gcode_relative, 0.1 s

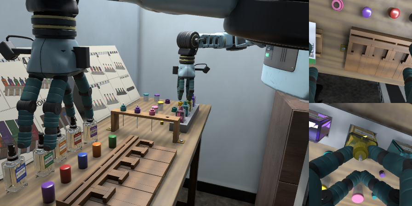R 335 -292 84, -1 0 -100, -14 99 0, 11, tips 18 -13 130, 19 14 130, -19 5 130, -19 -5 130. L 538 284 165, 0 0 -100, 0 -100 0, 112, tips 19 66 131, 19 -66 131, -19 -66 131, -19 66 131. Base. Camera 349 613 301, 11 -96 -27, -99 -13 4

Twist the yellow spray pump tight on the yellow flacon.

T1 G91 G1 X0.0 Y-0.5 Z0.3 A-0.2 B-0.2 C-1.9 S0.0
